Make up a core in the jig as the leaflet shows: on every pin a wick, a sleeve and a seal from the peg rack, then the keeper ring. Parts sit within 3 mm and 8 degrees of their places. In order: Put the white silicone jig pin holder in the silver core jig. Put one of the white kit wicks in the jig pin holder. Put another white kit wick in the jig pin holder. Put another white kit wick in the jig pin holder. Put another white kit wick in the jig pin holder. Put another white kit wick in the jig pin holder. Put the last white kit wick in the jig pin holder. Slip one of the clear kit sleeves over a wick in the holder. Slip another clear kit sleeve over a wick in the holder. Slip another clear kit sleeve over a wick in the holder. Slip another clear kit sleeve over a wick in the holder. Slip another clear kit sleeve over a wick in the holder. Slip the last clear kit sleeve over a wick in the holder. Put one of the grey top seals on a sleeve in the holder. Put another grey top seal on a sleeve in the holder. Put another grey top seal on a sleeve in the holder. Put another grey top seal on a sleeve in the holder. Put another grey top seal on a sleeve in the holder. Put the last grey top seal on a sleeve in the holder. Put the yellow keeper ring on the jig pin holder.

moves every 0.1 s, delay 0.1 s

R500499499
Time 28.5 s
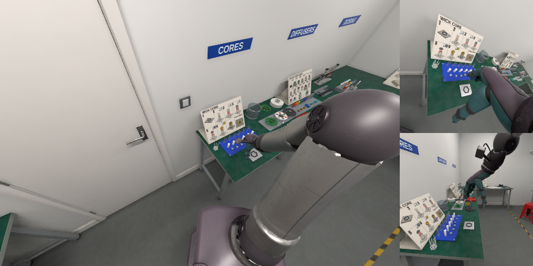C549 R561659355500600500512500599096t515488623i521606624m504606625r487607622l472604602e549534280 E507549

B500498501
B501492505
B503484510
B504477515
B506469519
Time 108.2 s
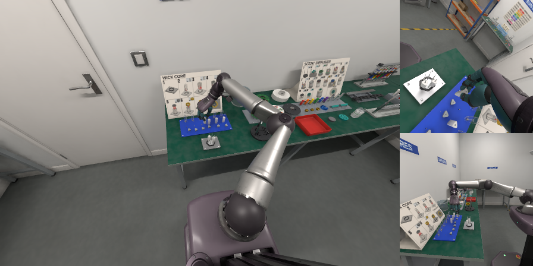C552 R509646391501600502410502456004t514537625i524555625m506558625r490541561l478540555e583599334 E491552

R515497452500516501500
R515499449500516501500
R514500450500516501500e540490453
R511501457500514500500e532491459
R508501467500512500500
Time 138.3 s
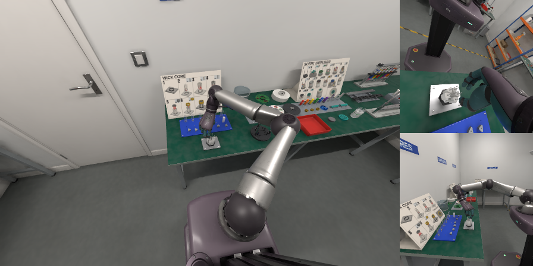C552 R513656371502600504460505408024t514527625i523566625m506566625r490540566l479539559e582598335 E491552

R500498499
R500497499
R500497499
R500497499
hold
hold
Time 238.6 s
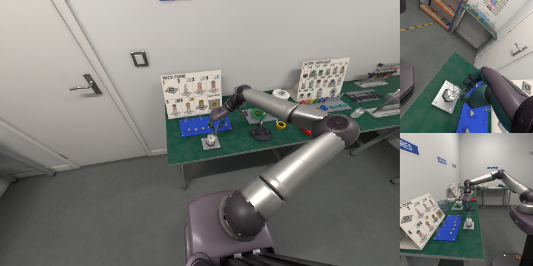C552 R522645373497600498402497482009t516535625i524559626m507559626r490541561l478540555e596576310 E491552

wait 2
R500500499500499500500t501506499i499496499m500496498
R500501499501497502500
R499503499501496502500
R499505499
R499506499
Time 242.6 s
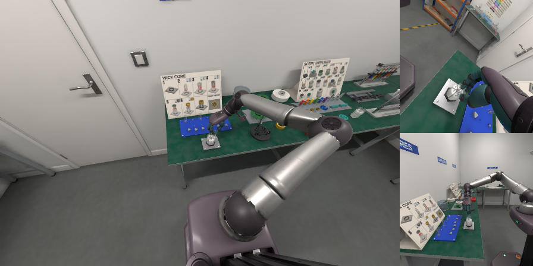C552 R522653373497600498402497479009t516534625i524559626m507558626r490541561l478540555e597579312 E491552

R500505499e502506502
R500499499
hold
R500496499
hold
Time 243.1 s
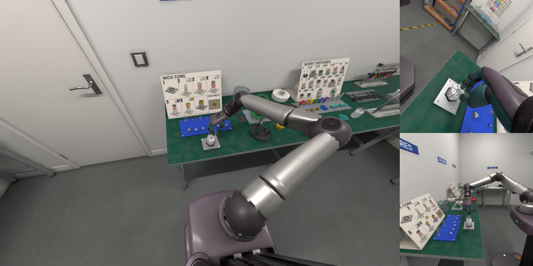C552 R522653373497600498402496479009t516534625i524559626m507558625r490541561l478540555e597580312 E491552

hold
hold
Rt499507498m500498499
hold
hold
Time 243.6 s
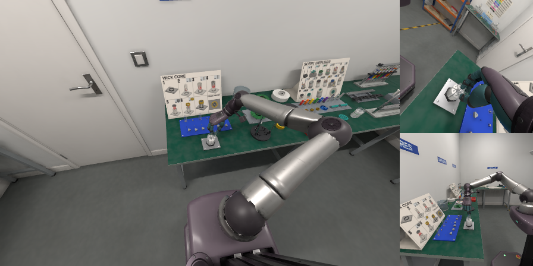C552 R522653373497600498402497479009t516534625i524559626m507559626r490541561l478540555e597580312 E491552

hold
hold
R499500500
R499501500
R500503500
R500503500
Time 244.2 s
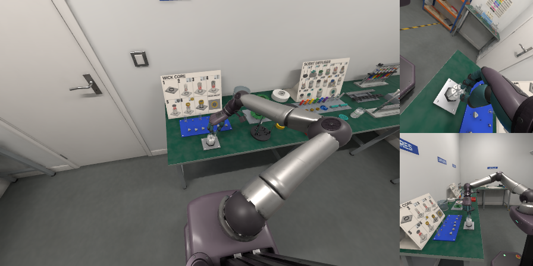C552 R522653373497600498402497479009t515535625i524559626m507559626r490541561l478540555e597581312 E491552

R500504499t501506498m500497499
R499504499
R499505499
R500506499
R500506499
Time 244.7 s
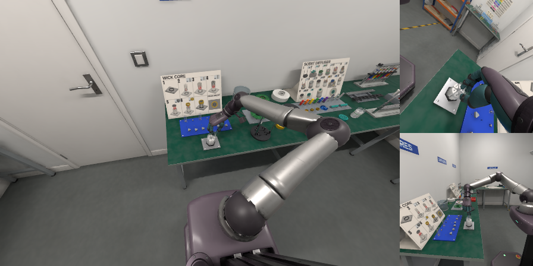C552 R522655373497600498402497479009t515534625i524559626m507559626r490541561l478540555e597581313 E491552

R500506499
hold
hold
hold
R500500499
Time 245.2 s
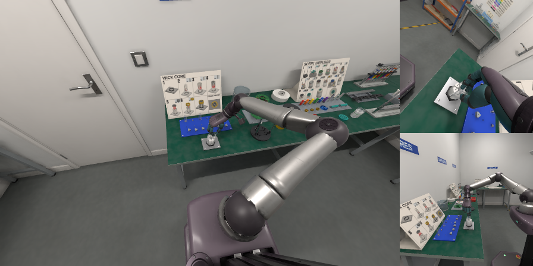C552 R522657373497600498402496479009t515534625i524559626m507559626r490541561l478540555e597582313 E491552

hold
hold
Rt501503499i499498499m500498499
Rt500499500i500499500m500499500
Rt500498500i500502500m500502500
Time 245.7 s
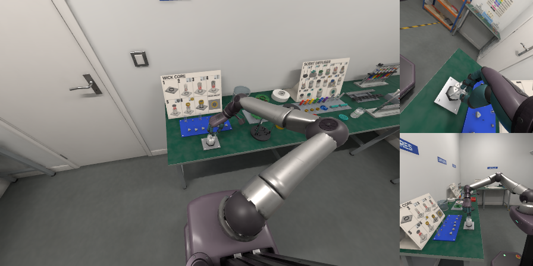C552 R522657373497600498402496479011t516533625i524559626m507559626r490541561l478540555e597582313 E491552

Rt500496500i500504500m500505500
Rt500491500i500511500m500511500r500500501l500500501
Ri500512499m500512499r500500502l500500502
Ri499506500m500506500
Rr500500502l500500502
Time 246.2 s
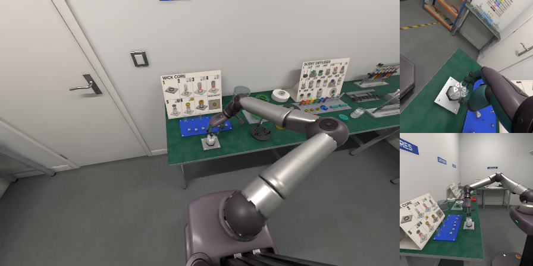C552 R522657373497600498402497479032t515524625i524571625m507571625r490541562l478540557e597582313 E491552

Rm500499500r500500502
Ri500499500m500499500
Rr500500502l501500501
Rr500499502l501499501
R499498498
R499496498
R499495498
hold
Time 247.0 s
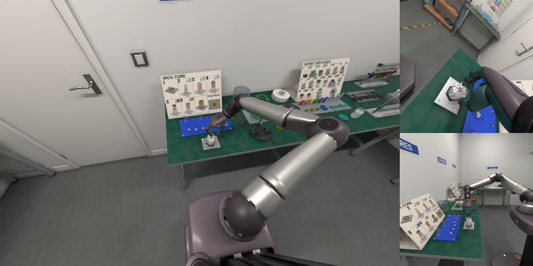C552 R522657373497600498402497479031t515524625i524570626m507570625r490540566l479539559e597582313 E491552

hold
hold
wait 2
R499499503i500501500m500501500
R497499506
R495499511
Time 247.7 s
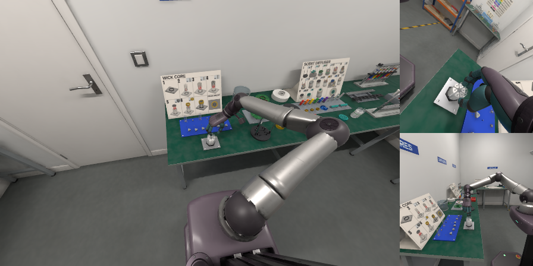C552 R522656374497600498402497479032t515524625i524570626m507570626r490540566l479539559e597582314 E491552

R493498514500501500500
R493498516500504500500
R493498517500508500500
R492499518500513500500
R492499518500518499500
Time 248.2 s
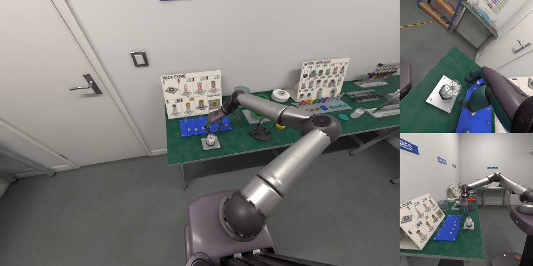C552 R519655380497600498401496486032t515524625i524571626m507571626r490540566l479539559e594582317 E491552

R491499518500522499500
R491498517500524499500
R492498517500524500500
R493498517501524500500
R493499518501524500500
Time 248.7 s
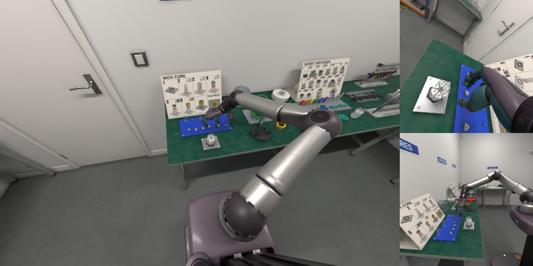C552 R516655388497600498401497517032t515524625i524571626m507571626r490540566l479539559e591576317 E491552

R492499518501524500500
R491499517500524500500
R491499517500524499500
R492499516500525499500
R492499517500525499500
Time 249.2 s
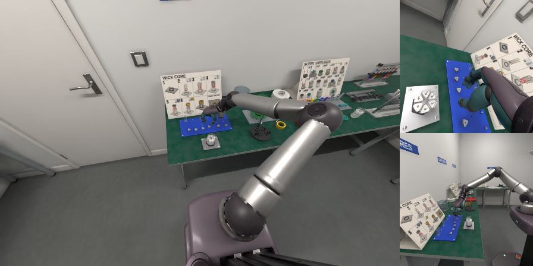C552 R513655395498600499412499548032t515524625i524571626m507571626r490540566l479539559e584568317 E491552

R492499518500525499500
R492498518501524500500
R491498518501524499500
R491498518501524499500
R491499520500524499500
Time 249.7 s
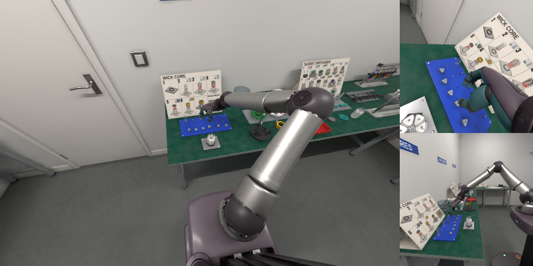C552 R509655402498600499433499575032t515524625i524571626m507571626r490540566l479539559e569558319 E491552

R491500521500524500500
R491501523500524500500
R490501523501524499500
R491501523501524499500
R491501522501524499500
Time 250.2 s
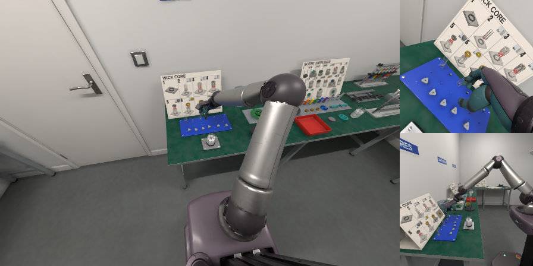C552 R506656411499600499461500592032t515524625i524571626m507571626r490540566l479539559e547551322 E491552

R491501521501524499500
R491502520501524499500
R491503519501525499500
R492504518500525499500
R493504516500524499500
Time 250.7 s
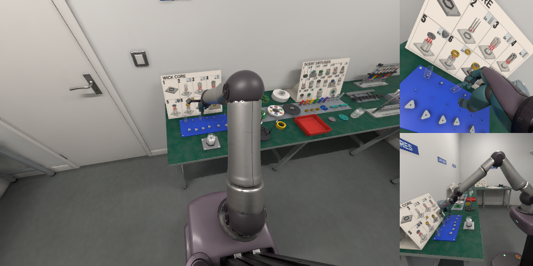C552 R503658419499600499494501600032t515524625i524571626m507571626r490540566l479539559e523552324 E491552

R495504513500523499500
R496504510501520499500
R497504508501515499500
R499505505500509499500
R500505503
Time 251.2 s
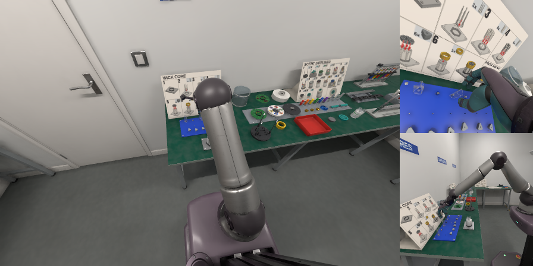C552 R501660424500600500519500598032t515524625i524571626m507571626r490540566l479539559e507557324 E491552

R501507500
R500508500
R500510499
R500512499
R500512499
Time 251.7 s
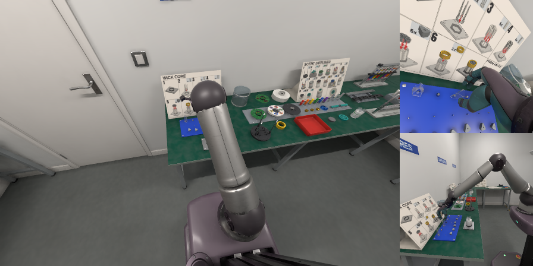C552 R501664424500600499520501598032t515524625i524571626m507571626r490540566l479539559e505559326 E491552

R500510499
hold
R501503500
R501502500
hold
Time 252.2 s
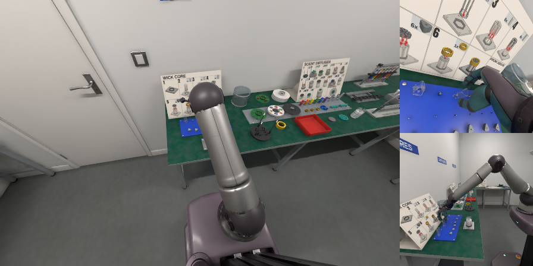C552 R500666424500600499520501598032t515524625i524571626m507571626r490540566l479539559e504561327 E491552

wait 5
R502499499
hold
hold
hold
hold
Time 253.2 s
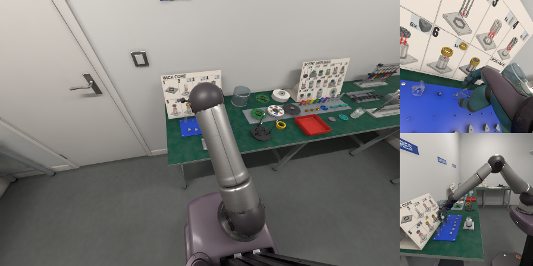C552 R501667424500600499520501598032t515524625i524571626m507571626r490540566l479539559e504561327 E491552

Rt500507500i500494500m500494500
R502499499
Rt500507500i500493500m500494500
Rt500506500i500493500m500494500
Rt499506500i500494500m500494500
Rt499506500i500493500m500494500
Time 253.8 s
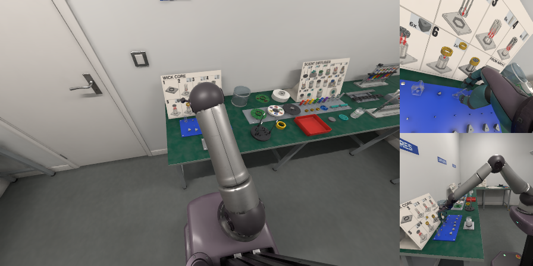C552 R501667424500600499520501598013t515533625i524561626m507561626r490540566l479539559e505561327 E491552

Rt500501499i500493499m500499499
Ri500492499
Rt500506498i499496499m500497499
Rt501510498m499495499r500500498l500500499
Rr500500497l500500498
